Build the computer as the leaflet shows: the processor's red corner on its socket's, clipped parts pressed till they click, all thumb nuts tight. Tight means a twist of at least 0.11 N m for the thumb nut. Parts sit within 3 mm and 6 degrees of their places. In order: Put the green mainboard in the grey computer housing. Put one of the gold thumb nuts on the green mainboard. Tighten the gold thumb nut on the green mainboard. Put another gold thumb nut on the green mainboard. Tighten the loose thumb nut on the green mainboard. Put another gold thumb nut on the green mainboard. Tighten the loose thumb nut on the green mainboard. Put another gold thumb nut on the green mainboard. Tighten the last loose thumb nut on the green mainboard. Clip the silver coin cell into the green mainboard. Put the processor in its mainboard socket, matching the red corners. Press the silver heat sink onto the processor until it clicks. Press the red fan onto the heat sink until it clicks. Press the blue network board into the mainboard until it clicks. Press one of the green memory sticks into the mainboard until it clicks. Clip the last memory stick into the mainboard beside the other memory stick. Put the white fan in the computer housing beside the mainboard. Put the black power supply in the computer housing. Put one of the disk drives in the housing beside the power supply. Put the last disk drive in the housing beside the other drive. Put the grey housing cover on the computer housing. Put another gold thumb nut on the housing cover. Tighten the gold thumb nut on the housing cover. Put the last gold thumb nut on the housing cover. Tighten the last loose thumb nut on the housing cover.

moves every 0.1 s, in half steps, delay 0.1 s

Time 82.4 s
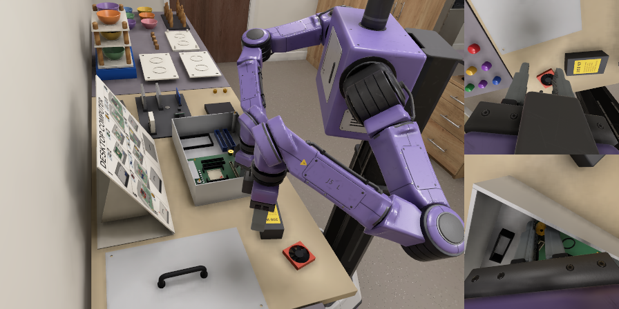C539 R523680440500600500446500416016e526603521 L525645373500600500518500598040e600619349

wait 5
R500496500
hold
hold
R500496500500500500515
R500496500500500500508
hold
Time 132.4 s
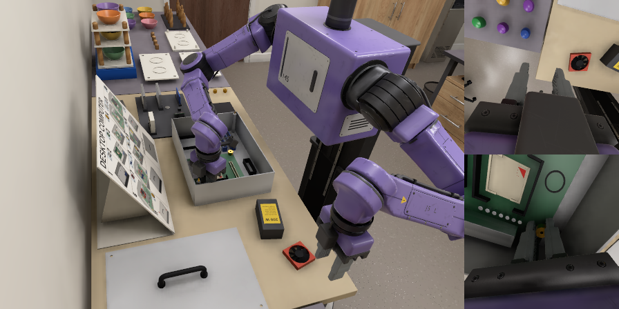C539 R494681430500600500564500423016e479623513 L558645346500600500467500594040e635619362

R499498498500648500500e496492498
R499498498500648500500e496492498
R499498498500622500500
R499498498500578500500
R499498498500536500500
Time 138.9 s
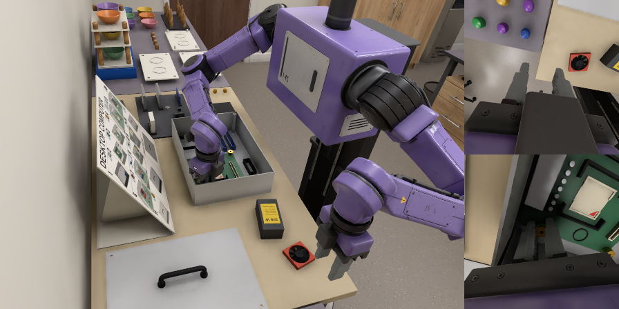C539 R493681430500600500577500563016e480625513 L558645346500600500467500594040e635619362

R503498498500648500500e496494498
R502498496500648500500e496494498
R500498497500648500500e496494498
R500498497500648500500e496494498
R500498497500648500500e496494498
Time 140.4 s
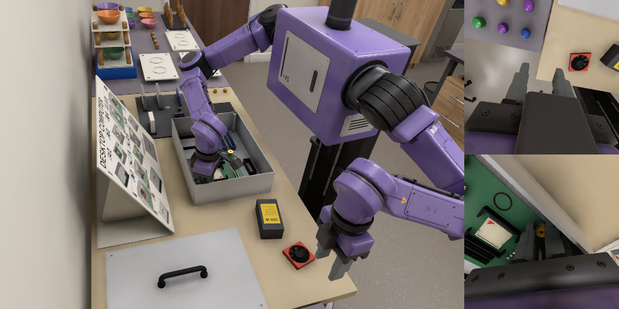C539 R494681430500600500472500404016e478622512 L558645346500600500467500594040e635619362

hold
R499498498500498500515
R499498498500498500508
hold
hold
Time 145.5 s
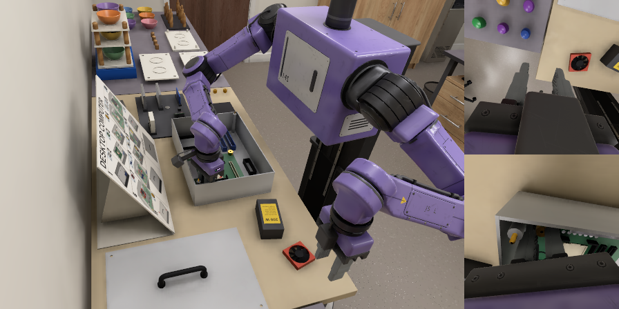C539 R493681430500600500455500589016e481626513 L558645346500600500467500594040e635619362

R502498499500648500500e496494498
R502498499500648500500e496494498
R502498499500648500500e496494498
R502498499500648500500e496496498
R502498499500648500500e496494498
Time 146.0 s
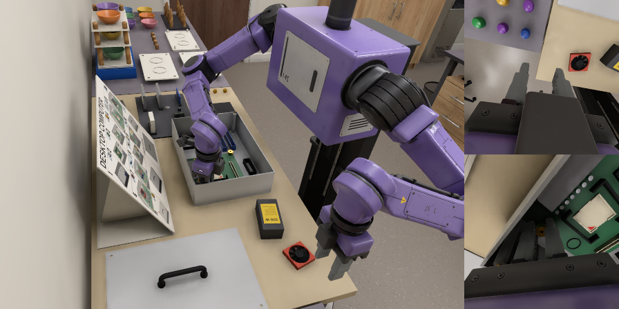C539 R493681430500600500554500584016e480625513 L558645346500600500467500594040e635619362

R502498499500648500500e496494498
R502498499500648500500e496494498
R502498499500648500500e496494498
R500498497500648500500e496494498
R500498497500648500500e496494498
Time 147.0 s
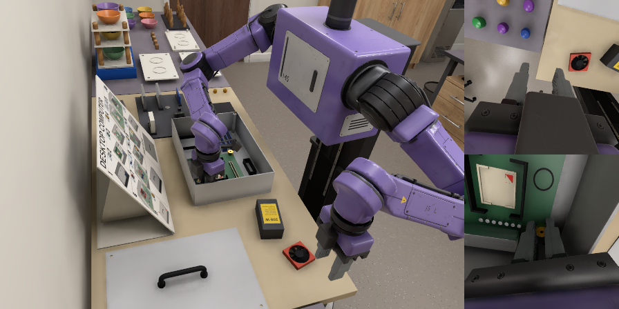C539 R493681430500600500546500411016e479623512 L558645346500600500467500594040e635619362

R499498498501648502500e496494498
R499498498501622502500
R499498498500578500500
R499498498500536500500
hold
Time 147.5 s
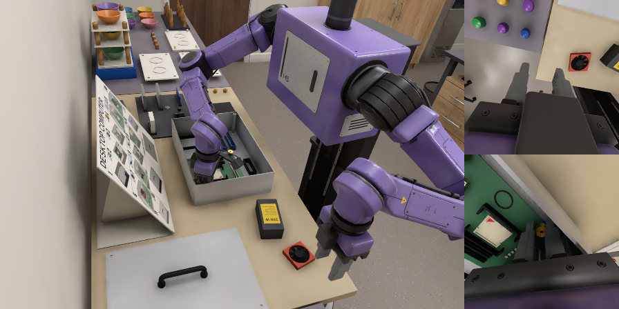C539 R493681430500600500473500404016e478622512 L558645346500600500467500594040e635619362

hold
hold
R500498500500500500515
R500498500500500500508
hold
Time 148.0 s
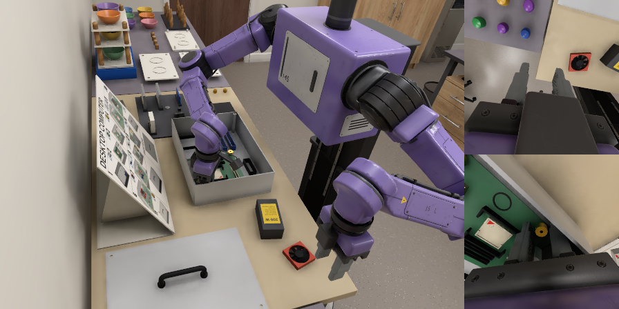C539 R493680430500600500472500404025e478622512 L558645346500600500467500594040e635619362

hold
R500500500500492500500
R500500500500456500500e503506500
R500500500500416500500e506508501
R500500500500382500500
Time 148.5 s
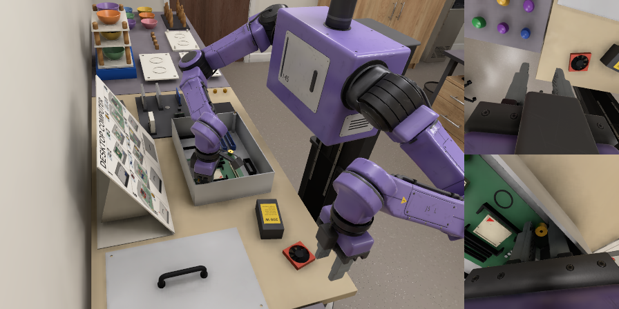C539 R493680430500600500490500400024e478622512 L558645346500600500467500594040e635619362

R500500500500368500500e506508501
R500500500500364500500
R500500500500364500500e506510501
R500500500500364500500e504508502
R500500500500364500500e506510501
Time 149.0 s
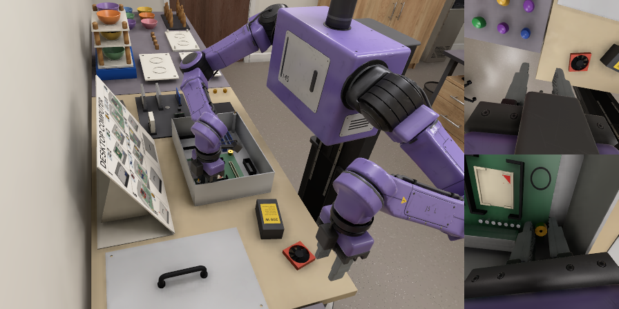C539 R493680430500600500568500427024e479623512 L558645346500600500467500594040e635619362

R500500500500362500500e504506502
R500500500500362500500e503504500
R500500500500362500500e503504500
R500500500500364500500e503506500
R500500500500364500500e503506500
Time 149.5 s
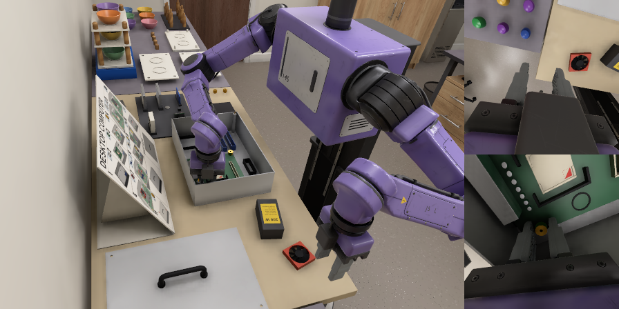C539 R493680429500600500597500524024e480625512 L558645346500600500467500594040e635619362

R501500502500364500500e504506502
R501500502500362500500e504504502
R500500500500362500500e504504502
R500500500500364500500e503504500
R500500500500364500500e503506500
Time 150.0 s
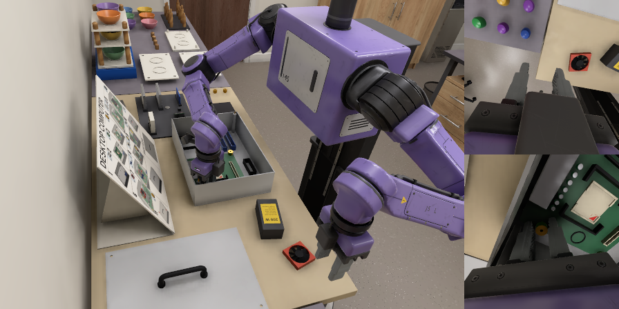C539 R493680430500600500535500593024e481626512 L558645346500600500467500594040e635619362

R500500500500364500500e503506500
R500500500500362500500e504506502
R500500500500362500500e504504502
R498500501500362500500e504504502
R498500501500364500500e504504502
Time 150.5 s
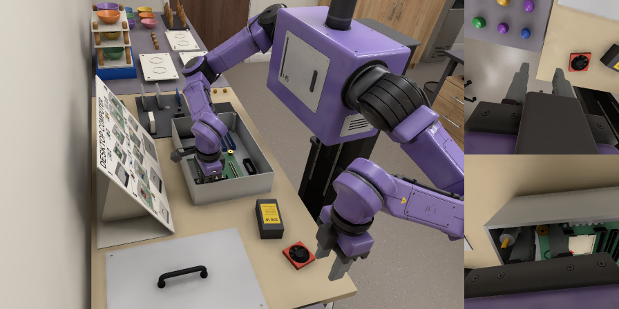C539 R493680430500600500443500582024e481627512 L558645346500600500467500594040e635619362

R500500500500370500500
R500500500499406498500e501504502
hold
hold
R500498500500496500500
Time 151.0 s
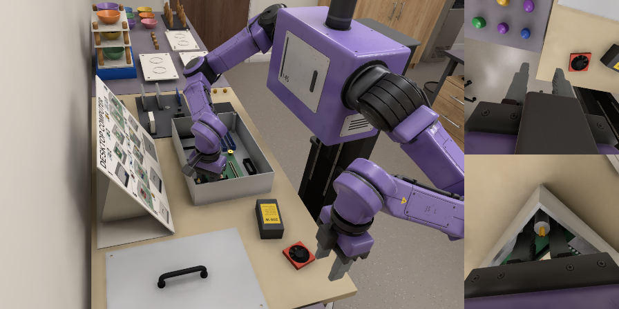C539 R493681430500600500407500535024e482627513 L558645346500600500467500594040e635619362

hold
R500500500500500500476
hold
hold
hold
R501500502500508500500
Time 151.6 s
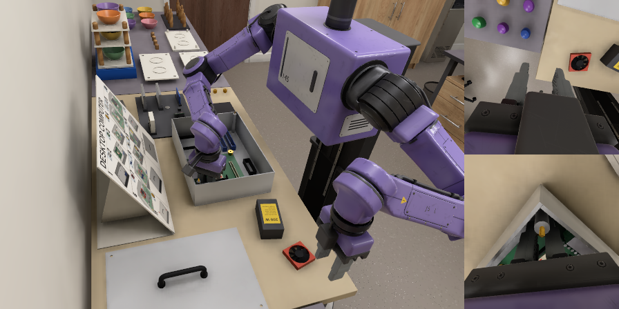C539 R493680430500600500406500535016e481627513 L558645346500600500467500594040e635619362

R501500502500546500500e500500500
R501500502500590500500e500498500
R500500500500624500500e500498500
R502500499500640500500e497496500
R502500499500644500500e496496498
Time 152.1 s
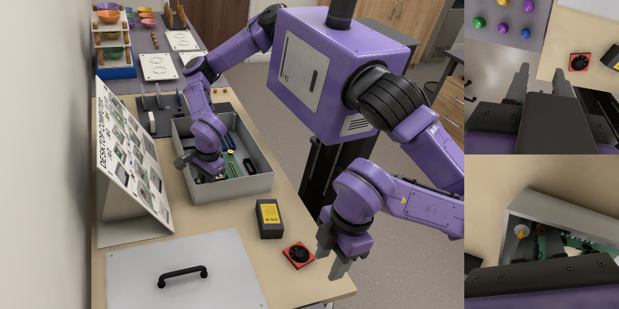C539 R493680430500600500441500581016e481627513 L558645346500600500467500594040e635619362

R502500499500646500500e496496498
R502500499500646500500e497496500
R502500499500646500500e497494500
R502500499500646500500e497494500
R502500499500646500500e496494498
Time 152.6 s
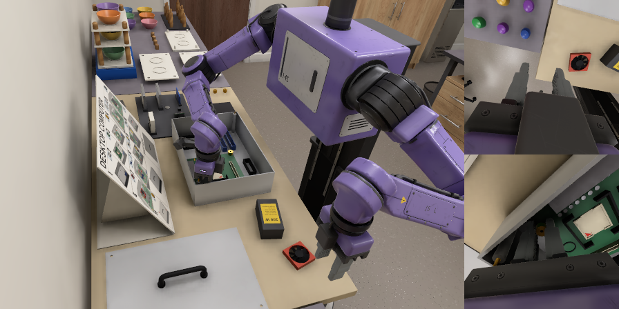C539 R493680430500600500539500592016e480626513 L558645346500600500467500594040e635619362

R502500499500646500500e496496498
R502500499500646500500e496496498
R502500499500646500500e498496497
R502500499500646500500e498494497
R502500499500646500500e498494497
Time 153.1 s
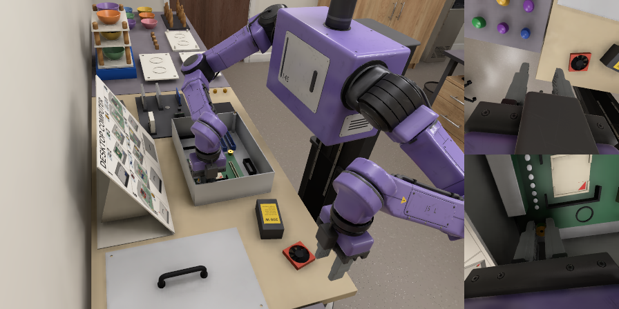C539 R493680430500600500599500514016e480625513 L558645346500600500467500594040e635619362

R500500497500646500500e498494497
R500500497500646500500e496494498
R500500497500646500500e496494498
R500500497500648500500e496494498
R500500497500640500500
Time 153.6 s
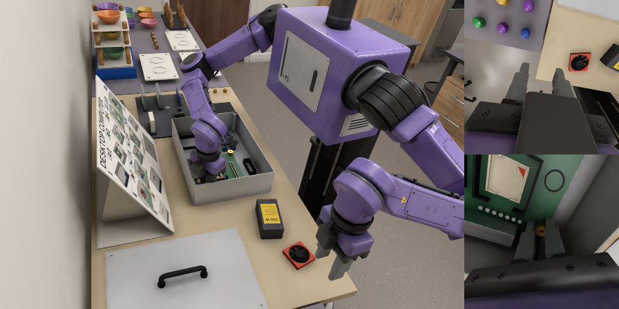C539 R493680430500600500564500423016e479623512 L558645346500600500467500594040e635619362

R499500498500602500500e498496497
R499500498500558500500
R500500500500524500500
R502500499
hold
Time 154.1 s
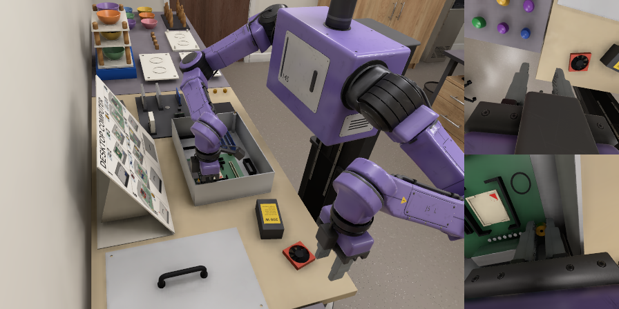C539 R493680430500600500525500403016e479623512 L558645346500600500467500594040e635619362

hold
R502500499500502500515
R502500499500502500508
hold
hold
hold
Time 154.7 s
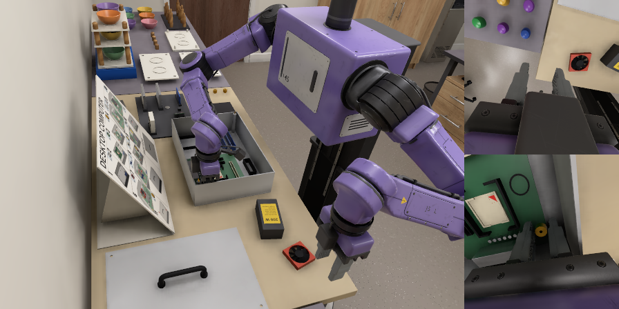C539 R494680430500600500523500403024e479623512 L558645346500600500467500594040e635619362

hold
R500476503
R501450504e487476502
R503410508e477458502
R501384512500500500512e470440502
R492368523e462422513
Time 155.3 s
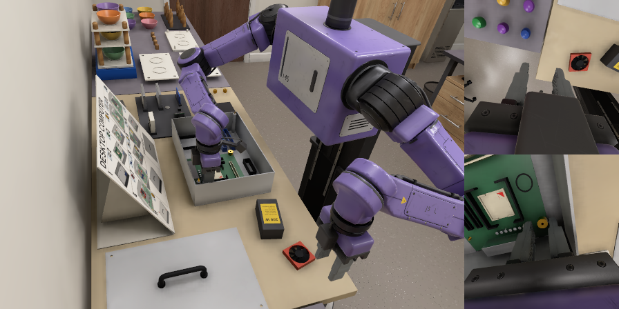C539 R494669431500600500523500403026e476617513 L558645346500600500467500594040e635619362

R475366538e464418529
R452384557502496499500e469424557
R429406576501486502500e481444580
R407438590499462506500e497474601
R396464598497434510500e513504614
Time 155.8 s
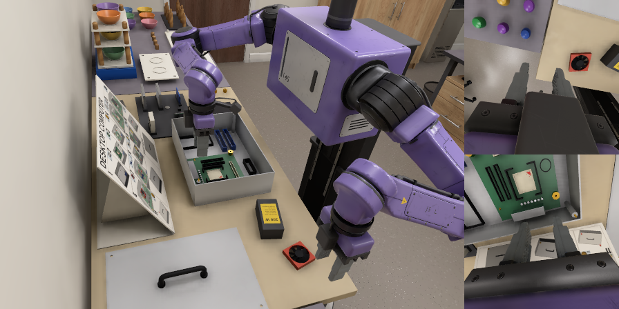C539 R484647442498600499530499405036e470604524 L558645346500600500467500594040e635619362

R391480599494410512500e527522616
R390488597492396513500e538530618
R392490593488388514500e547528612
R397492590487386512500e546506608
R403492588484384512500e543474607
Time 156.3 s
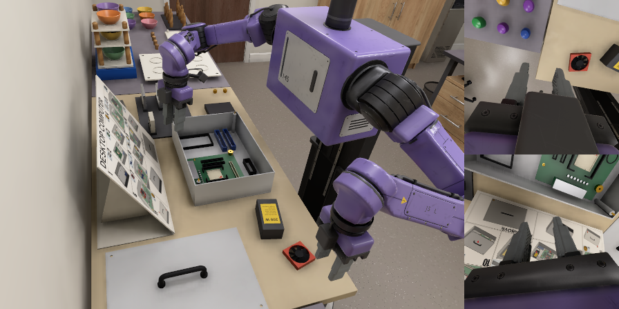C539 R462643461495599488585498447036e477609548 L558645346500600500467500594040e635619362

R405492586483384510500e538452596
R403490588482384506500e531448577
R403488590480386502500e523458552
R399488596482392498500e512468531
R398488598483404497500e500482507
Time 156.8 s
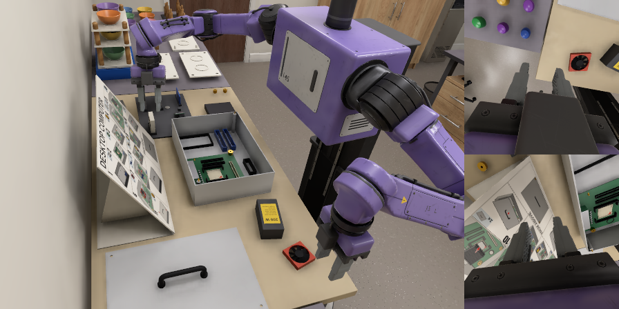C539 R443641479507597475597499524036e483600562 L558645346500600500467500594040e635619362

R395488601488430497500e493490493
R393494597492458499500
R393512590
R395538573e479500468
R421576535e478516459
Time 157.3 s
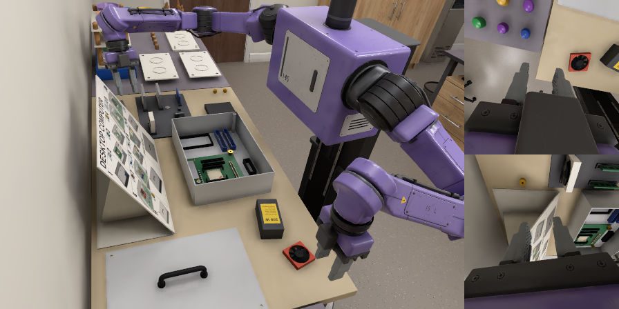C539 R421642498517595473585500553036e481599559 L558645346500600500467500594040e635619362

R450606492e480534452
R484624457
R503624443
R510606453
R509584469
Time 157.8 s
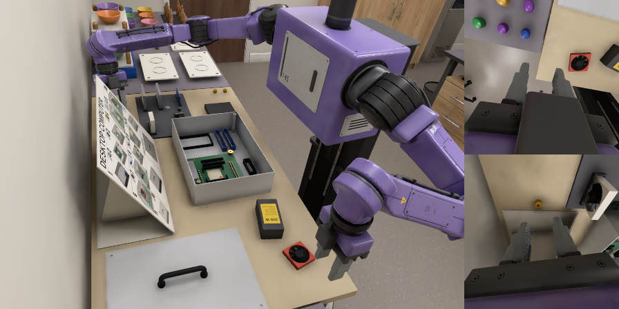C539 R415664493517595473585500553036e478606550 L558645346500600500467500594040e635619362

R505552484
hold
hold
R502502499
hold
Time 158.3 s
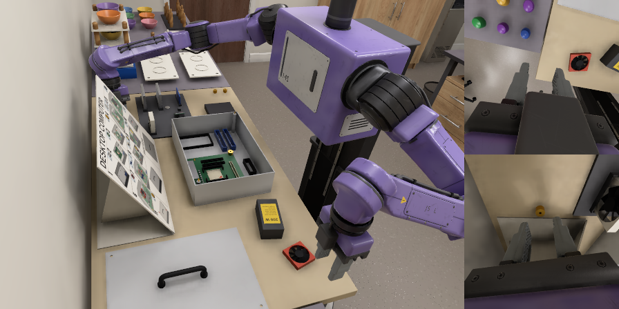C539 R416670491516595474585500553036e478608549 L558645346500600500467500594040e635619362

hold
R500524500
R500546497e501524484
R500560497
R500556497
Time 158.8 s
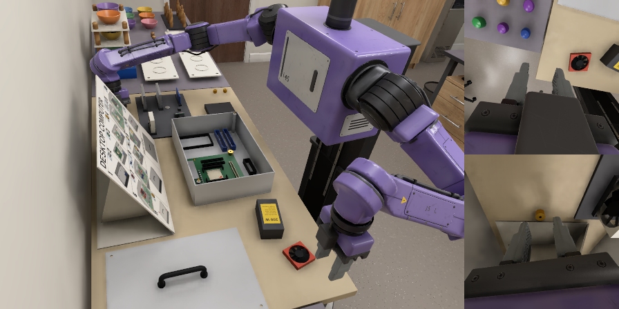C539 R416676490517595474585500553036e478611547 L558645346500600500467500594040e635619362

R500544500
R501534502
R500520500
hold
R500504500
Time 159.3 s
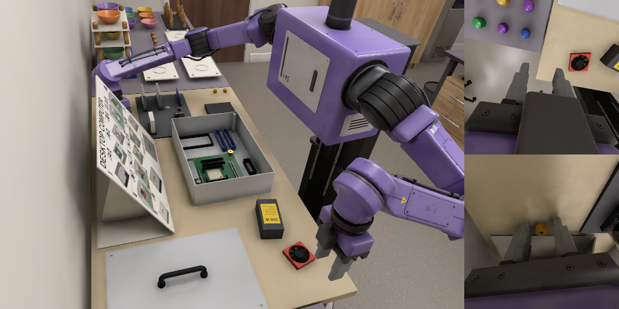C539 R416683490516595474585500553036e478613546 L558645346500600500467500594040e635619362

hold
hold
hold
R500500500500500500464
hold
hold
